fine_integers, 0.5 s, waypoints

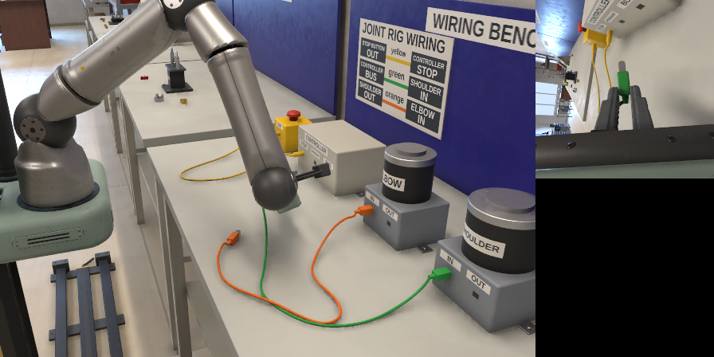R 492 -145 77, 39 86 -34, 24 -45 -86, 13. Base. Camera 129 -1089 524, 30 86 -40, 94 -33 -1
49221,-14460,7668,-19602,49,-5677,1290,0,0,0

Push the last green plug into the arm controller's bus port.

54000,-9636,6732,-16719,4566,-3647,0,1,0,0
